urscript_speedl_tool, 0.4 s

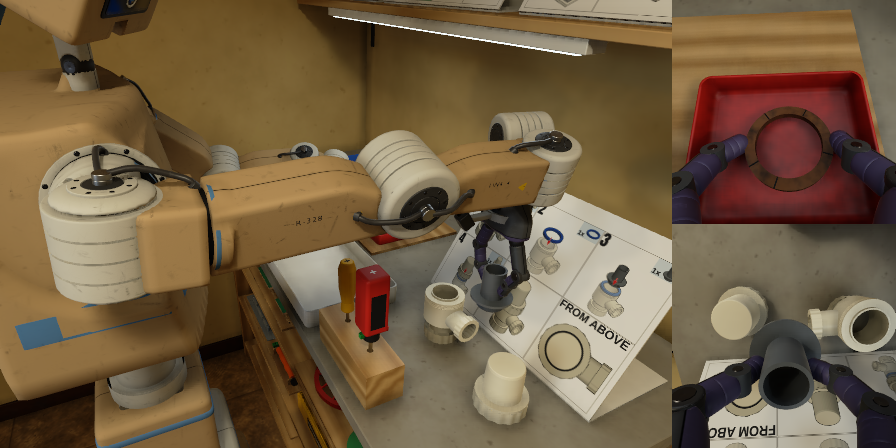R 245 432 618, 0 100 0, -33 0 94, 28, tips 0 -21 145, 0 23 146. L 123 591 1125, 57 78 26, 41 0 -91, 63, tips 0 44 146, 0 -36 147. Base. Camera 624, -1 47 88, 100 1 0

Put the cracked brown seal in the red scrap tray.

speedl(in_tool([0.001, -0.001, 0.000, 0.00, 0.00, 0.00]), a=5) # right
rq_move(228) # right
set_thumb([0.000, 0.000, 0.000]) # right
set_index([0.000, 0.000, 0.000]) # right
speedl(in_tool([-0.011, 0.001, 0.013, 0.00, 0.00, 0.00]), a=5) # left
rq_move(158) # left
set_thumb([0.000, 0.000, 0.000]) # left
set_index([0.000, 0.000, 0.000]) # left
set_base([0.000, 0.000, 0.000])
